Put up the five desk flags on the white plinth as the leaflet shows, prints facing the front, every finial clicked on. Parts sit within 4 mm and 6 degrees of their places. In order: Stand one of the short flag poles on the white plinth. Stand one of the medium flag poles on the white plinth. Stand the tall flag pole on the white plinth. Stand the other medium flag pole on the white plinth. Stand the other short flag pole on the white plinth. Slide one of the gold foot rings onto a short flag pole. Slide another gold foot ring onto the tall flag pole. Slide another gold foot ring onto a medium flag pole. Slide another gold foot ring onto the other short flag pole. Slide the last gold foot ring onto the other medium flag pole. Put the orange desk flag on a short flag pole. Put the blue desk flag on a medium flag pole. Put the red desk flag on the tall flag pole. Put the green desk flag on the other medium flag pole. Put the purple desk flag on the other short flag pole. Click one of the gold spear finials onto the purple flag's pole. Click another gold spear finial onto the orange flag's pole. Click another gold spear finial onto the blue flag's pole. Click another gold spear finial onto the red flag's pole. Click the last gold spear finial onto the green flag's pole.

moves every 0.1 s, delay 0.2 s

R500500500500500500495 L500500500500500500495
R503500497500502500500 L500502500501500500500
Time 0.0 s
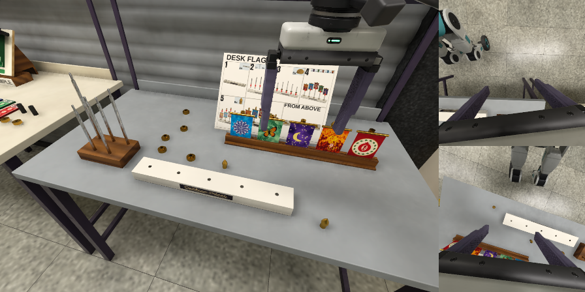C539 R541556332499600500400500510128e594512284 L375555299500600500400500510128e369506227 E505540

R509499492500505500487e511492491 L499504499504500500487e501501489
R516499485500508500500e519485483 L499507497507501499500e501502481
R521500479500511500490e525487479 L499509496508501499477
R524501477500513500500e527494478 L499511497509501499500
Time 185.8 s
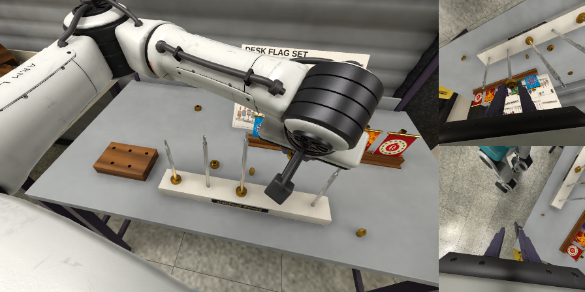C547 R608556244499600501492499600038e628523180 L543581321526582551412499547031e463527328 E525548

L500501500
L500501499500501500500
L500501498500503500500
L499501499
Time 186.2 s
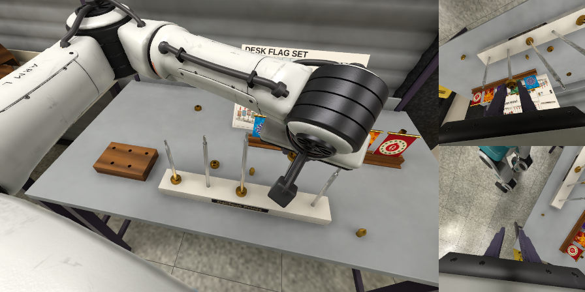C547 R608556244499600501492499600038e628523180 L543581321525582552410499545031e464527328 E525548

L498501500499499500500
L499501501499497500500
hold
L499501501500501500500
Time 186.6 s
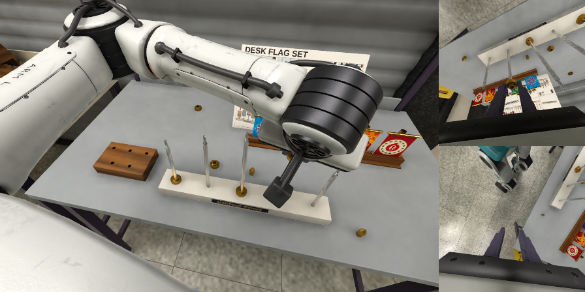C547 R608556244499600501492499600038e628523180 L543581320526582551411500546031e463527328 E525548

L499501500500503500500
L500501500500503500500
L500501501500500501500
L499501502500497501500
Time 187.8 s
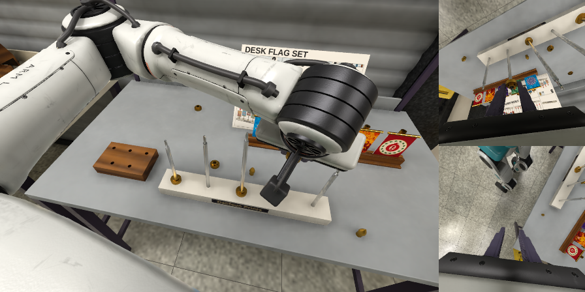C547 R608556244499600501492499600038e628523180 L542581321527582551412500547031e462528328 E525548

L501501501499502500500
L500501501499503500500
L501501501
L502501500500498500500
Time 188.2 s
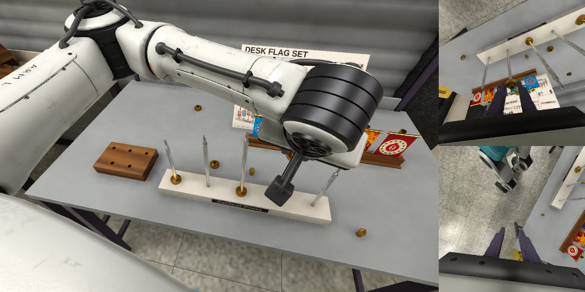C547 R608556244499600501492499600038e628523180 L543581321526582551411500546031e463528328 E525548

L503501498500496501500
L502501497
L500501498500502500500
L499501501500504500500
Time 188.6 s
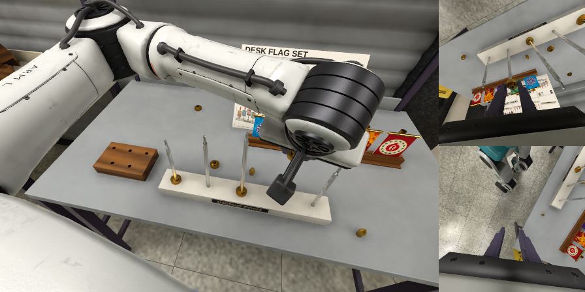C547 R608556244499600501492499600038e628523180 L543581321525582551410500544031e464528328 E525548

L499501501
L499501499500499500500
L499501498500497500500
L499501498500497500500
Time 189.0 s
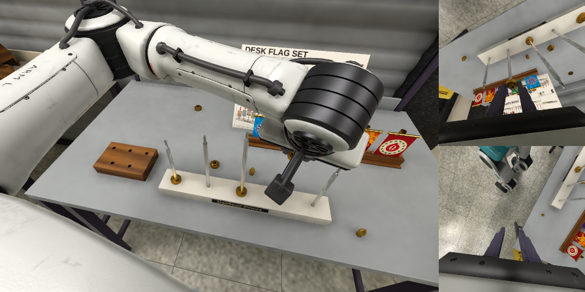C547 R608556244499600501492499600038e628523180 L543581321526582551412499547031e463528328 E525548

L499501499500500500500
L500501501500503500500
L500501501500503500500
hold
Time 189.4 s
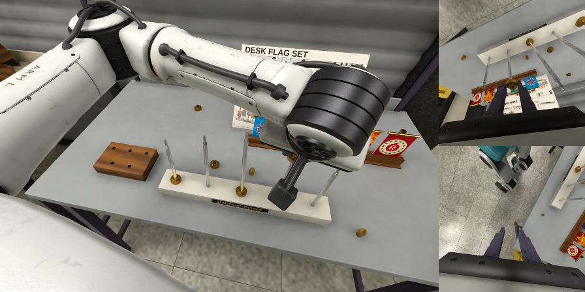C547 R608556244499600501492499600038e628523180 L543581320525582552411500545031e464528328 E525548

hold
L500499500500499500500
hold
L500499502500498500500
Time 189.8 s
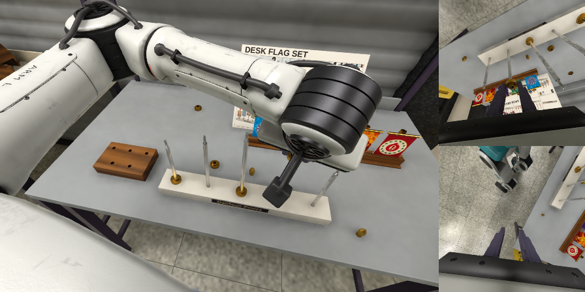C547 R608556244499600501492499600038e628523180 L543581320527582551412500547031e463528328 E525548

L501499503
L501499502500499500500
hold
hold
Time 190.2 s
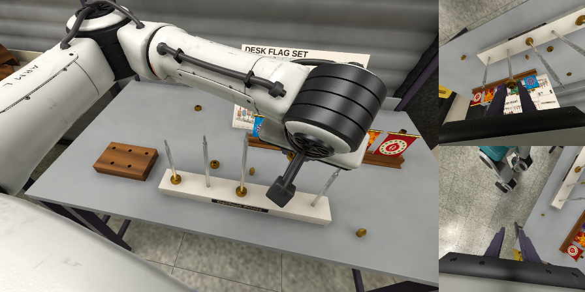C547 R608556244499600501492499600038e628523180 L543581321525582551411499545031e463528328 E525548

hold
hold
L499500499
hold
hold
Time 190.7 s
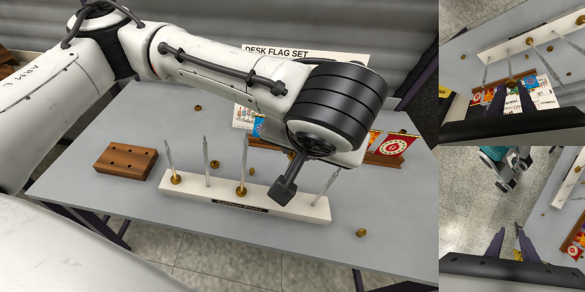C547 R608556244499600501492499600038e628523180 L543581321525582552410500545031e464528328 E525548

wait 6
L500501500
L500501501
L500501501
hold
L500501500
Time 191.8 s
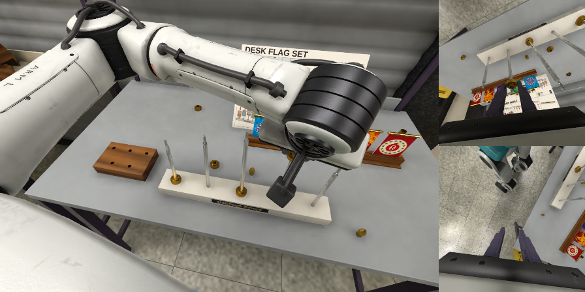C547 R608556244499600501492499600038e628523180 L543581321525582552410500545031e463528328 E525548

L500502500
L500502500
L499502499
L499503499
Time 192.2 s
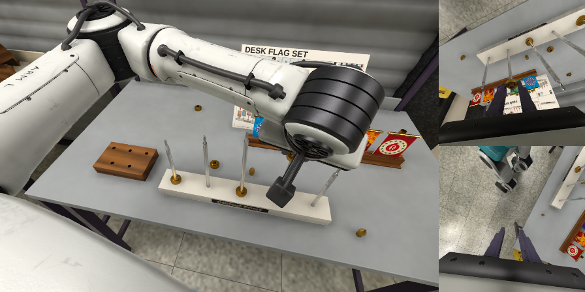C547 R608556244499600501492499600038e628523180 L543582321525582552410499545031e463528328 E525548

L500503499
L500503500
L500503500
L500503500
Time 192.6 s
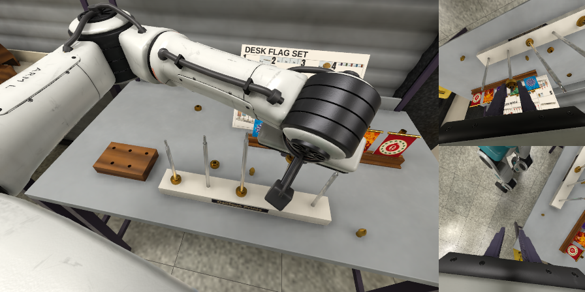C547 R608556244499600501492499600038e628523180 L543583321525582552410500545031e463529328 E525548

hold
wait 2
L500501500
L500503500
L500505500
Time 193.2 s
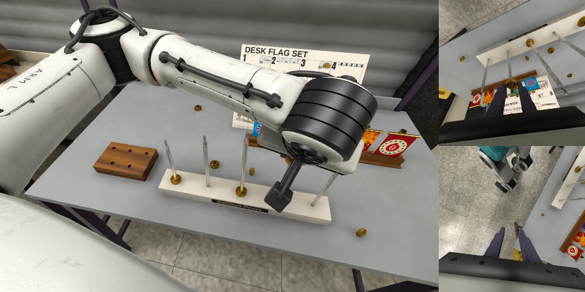C547 R608556244499600501492499600038e628523180 L543584321525582551410500545031e463530328 E525548

L500506500
L500506500
L500505500
L500505500
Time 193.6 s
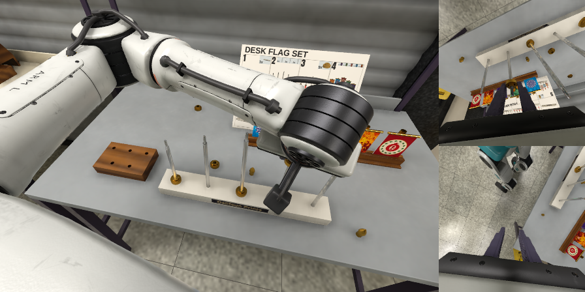C547 R608556244499600501492499600038e628523180 L543586321525582552410499545031e463531328 E525548

L500505501
L500505501
L500506500
L500506500
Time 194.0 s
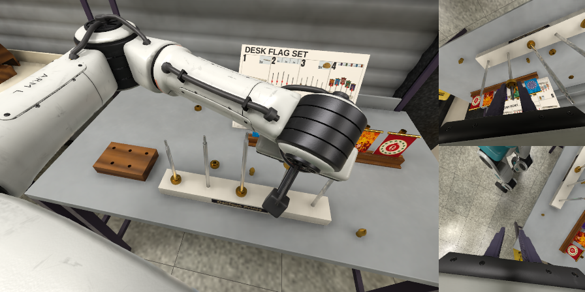C547 R608556244499600501492499600038e628523180 L543588321525582551410500545031e463532328 E525548

L500505500
L500505500
L500506500
L500506500
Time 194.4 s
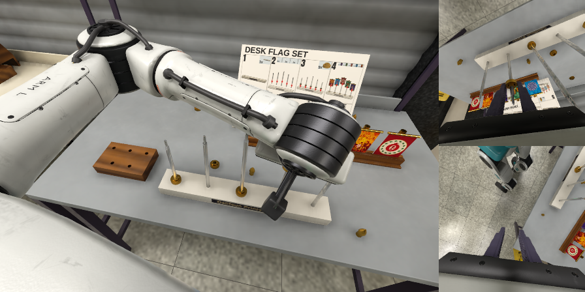C547 R608556244499600501492499600038e628523180 L543590321525582552410499545031e463534328 E525548

L500505500
L500505500
L501506500
L501506500
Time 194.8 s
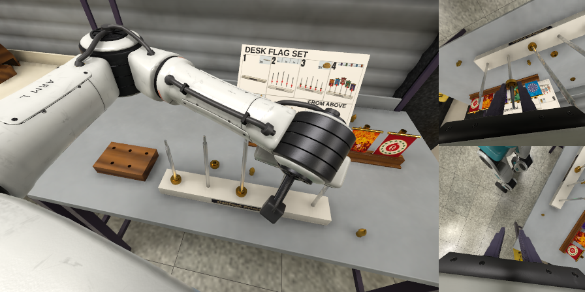C547 R608556244499600501492499600038e628523180 L543593321525582552410499545031e463535328 E525548

L500505499
L500505499
L500505500
L500505500
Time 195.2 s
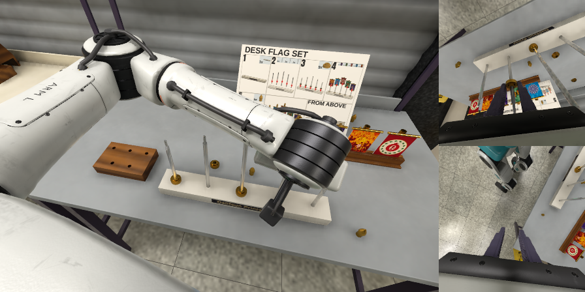C547 R608556244499600501492499600038e628523180 L543595321525582552410500545031e464537328 E525548

L500506500e500499500
L500506500
L501505499
L500506499
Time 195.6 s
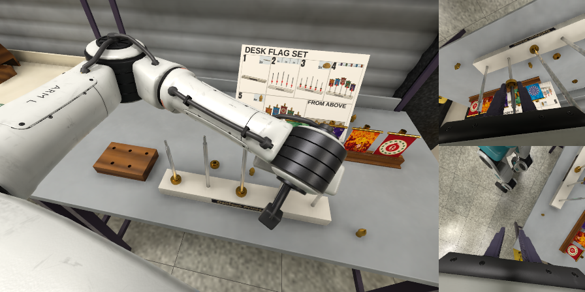C547 R608557244499600501492499600038e628523180 L543599321525582552410499544031e464538328 E525548

L500506500
L500505500
L500505500
L501505500
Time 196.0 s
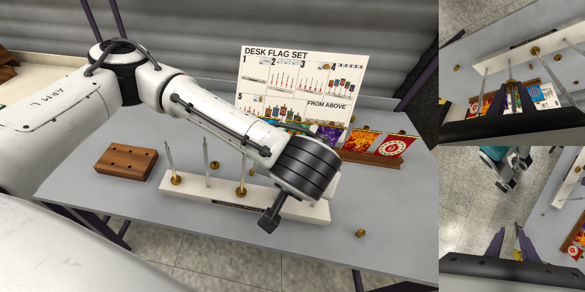C547 R608557244499600501492499600038e628523180 L543602321525582551410499545031e464540328 E525548

L501505500
L500505500
L500506500
L500506500
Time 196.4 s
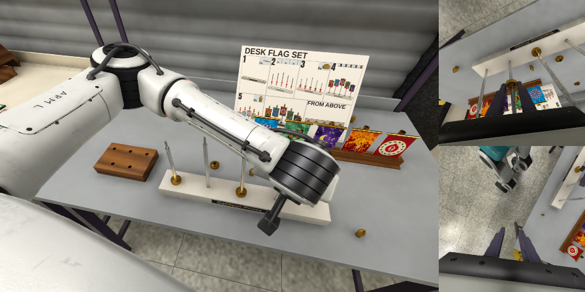C547 R608557244499600501492499600038e628523180 L543604321525582552410499545031e464541327 E525548

L500505499
L500505499
L500505500
L501505500
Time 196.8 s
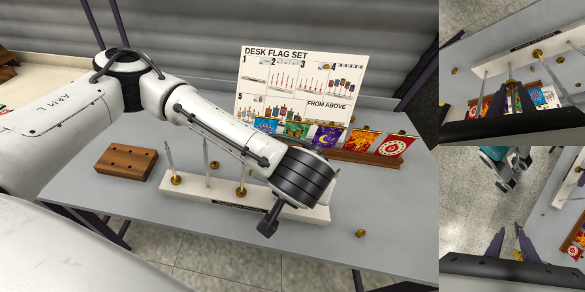C547 R608557244499600501492499600038e628523180 L543606320525582552410499544031e464542327 E525548

L500505500
L500506500
L500506500
L500506500
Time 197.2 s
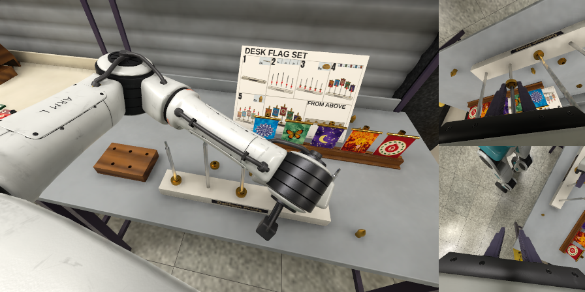C547 R608557244499600501492499600038e628523180 L543609320525582552410500545031e465544327 E525548

L500505500
L500505500
L500505500
L500505501
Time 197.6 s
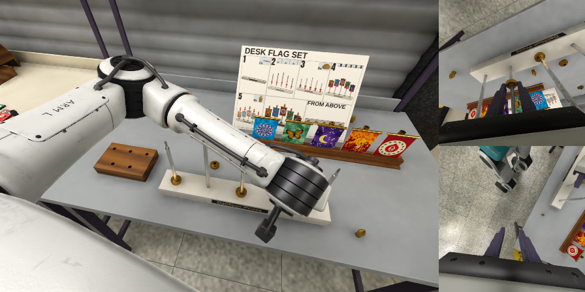C547 R608557244499600501492499600038e628523180 L543611320525582552410499545031e465545327 E525548

L500506501
L500506500
L500505500
L500505500
